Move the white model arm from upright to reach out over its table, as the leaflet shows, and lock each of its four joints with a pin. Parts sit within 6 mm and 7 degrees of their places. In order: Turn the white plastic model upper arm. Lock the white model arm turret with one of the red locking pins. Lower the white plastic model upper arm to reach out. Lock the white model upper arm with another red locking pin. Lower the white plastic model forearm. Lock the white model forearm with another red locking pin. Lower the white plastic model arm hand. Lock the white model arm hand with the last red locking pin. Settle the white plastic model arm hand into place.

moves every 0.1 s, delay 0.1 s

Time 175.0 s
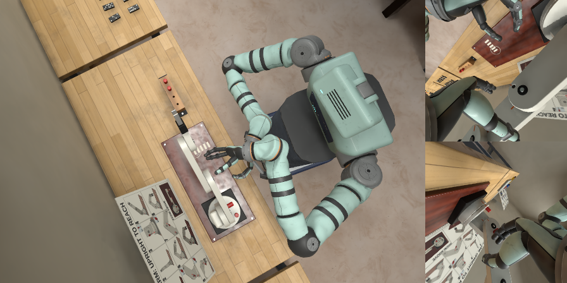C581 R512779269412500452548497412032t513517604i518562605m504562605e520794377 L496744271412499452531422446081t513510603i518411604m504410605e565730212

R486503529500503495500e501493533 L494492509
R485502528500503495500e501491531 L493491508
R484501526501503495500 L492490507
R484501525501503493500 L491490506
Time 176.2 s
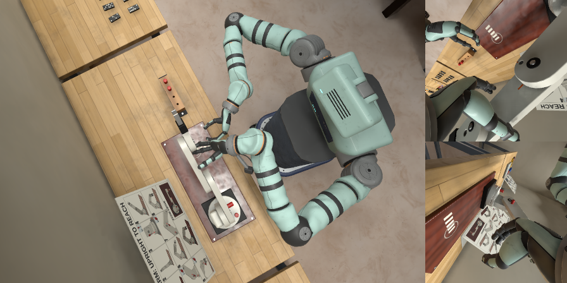C581 R490782304413540470526484405032t513517604i518562605m504562605e522774411 L483738273412499452531422446081t513510603i518411604m504410605e561730219

R483499523501507485500 L496499496
R483498522501507485500
R483497521501506485500
R484498521501506485500
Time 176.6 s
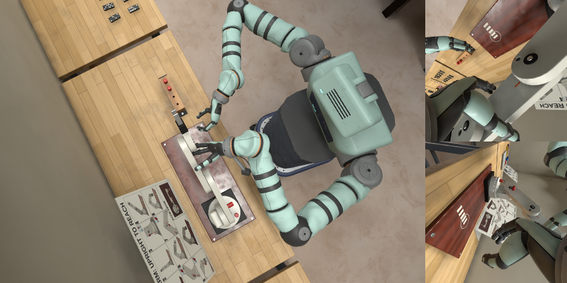C581 R482783314422559478512481403032t513517604i518562605m504562605e525762418 L482738272412498452531422446081t513510603i518411604m504410605e560731219

R485498521501506486500
R484498520501506487500
R483499520501506487500
R484499520501506487500
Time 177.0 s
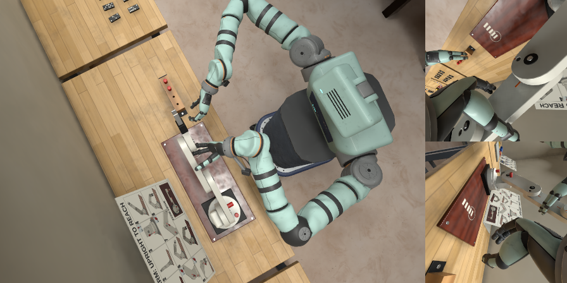C581 R475784324435575486499480402032t513517604i518562605m504562605e527753422 L482738272412498452531422446081t513510603i518411604m504410605e560731219

R485499520501506487500
R485499518501505487500
R484499516502505488500
R485500515502505488500
